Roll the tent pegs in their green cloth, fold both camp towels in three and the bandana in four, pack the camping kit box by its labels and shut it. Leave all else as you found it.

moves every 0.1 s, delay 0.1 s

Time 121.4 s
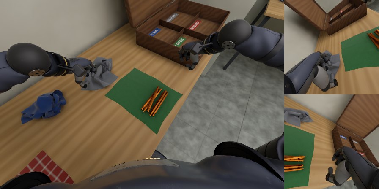C558 R547595349500600500458500591013t517527606i518567607m506544574r490540566l479539559e626555285 L445595326500600500474500403013t517473607i518434608m506457574r490460566l478461559e368560264 E492558

R500485500e500487500 L500484500e501485501
R500478499e499480500 L500478500e501479501
R500473499e500478501 L500475499e501476501
R500478500e500481501 L500479499e501480501
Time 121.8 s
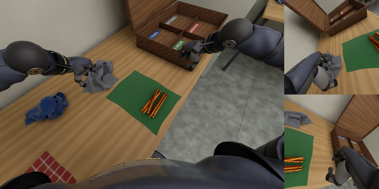C558 R547593349500600500458500591013t517527606i518567607m506544574r490540566l479539559e626554285 L445593326500600500474500403013t517473607i518434608m506457574r490460566l478461559e368559264 E492558

R500484500e499485500 L500484500e501485501
R500485500e500484500 L500484501e501485500
R500481500e500480500 L500481500e501481500
R500482500e500479500 L500482499e501479500
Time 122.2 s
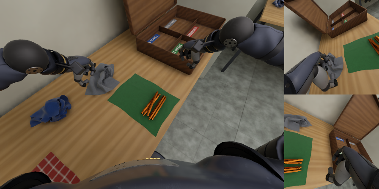C558 R547594349500600500458500591013t517527606i518567607m506544574r490540566l479539559e626555285 L445594326500600500474500404013t517473607i518434608m506457574r490460566l478461559e368560264 E492558

R500489500e500484500 L500489499e500483499
Le500494499
R500500500
hold
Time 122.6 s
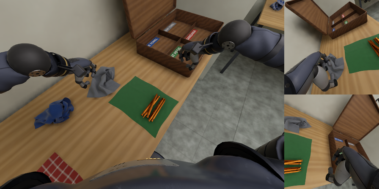C558 R547596349500600500458500591013t517527606i518567607m506544574r490540566l479539559e626555285 L445596326500600500474500404013t517473607i518434608m506457574r490460566l478461559e368560264 E492558

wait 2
L500499500
B500500504
B500500510
B500500517
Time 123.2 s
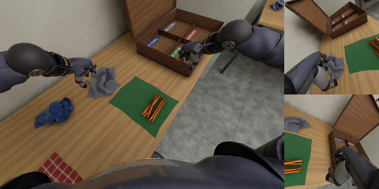C558 R547595349500600500458500591013t517527606i518567607m506544574r490540566l479539559e625555285 L445595326500600500474500404013t517473607i518434608m506457574r490460566l478461559e367560263 E492558

B500500523
B500500529
R499500500 B500500534
B500500538
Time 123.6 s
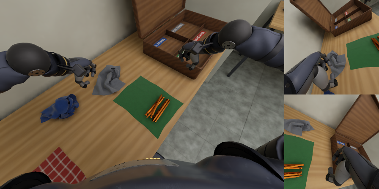C558 R547595349500600500458500591013t517527606i518567607m506544574r490540566l479539559e625555287 L445595326500600500474500404013t517473607i518434608m506457574r490460566l478461559e367560262 E492558

R499500500 L499500499 B500500543
B500500549
L499500499500499500500 B500500554
R499499500 B500500558
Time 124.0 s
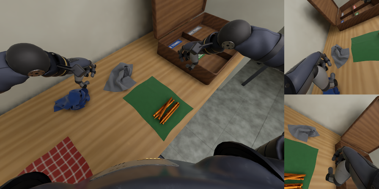C558 R546596349500600500458500591013t517527606i518567607m506544574r490540566l479539559e624555288 L444595326500600500474500403013t517473607i518434608m506457574r490460566l478461559e367560260 E492558

B500500561
B500500565
R500500500500499500500 B500500569
B500500573
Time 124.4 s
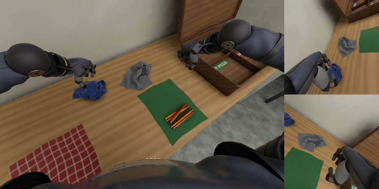C558 R546595349500600500458500591013t517527606i518567607m506544574r490540566l479539559e624555289 L444595326500600500475500403013t517473607i518434608m506457574r490460566l478461559e366560260 E492558

B500500575
R499499499 B500500578
B500500580
B500500582
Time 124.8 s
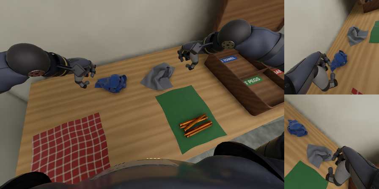C558 R546595349500600500457500590013t517527606i518567607m506544574r490540566l479539559e624555289 L444595326500600500475500403013t517473607i518434608m506457574r490460566l478461559e366560259 E492558

R500500500 B500500583
B500500584
B500500585
B500500585
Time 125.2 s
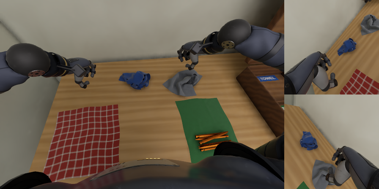C558 R546595349500600500457500590013t517527606i518567607m506544574r490540566l479539559e624555289 L444595326500600500475500403013t517473607i518434608m506457574r490460566l478461559e366560259 E492558

B500500585
B500500584
B500500583
B500500582
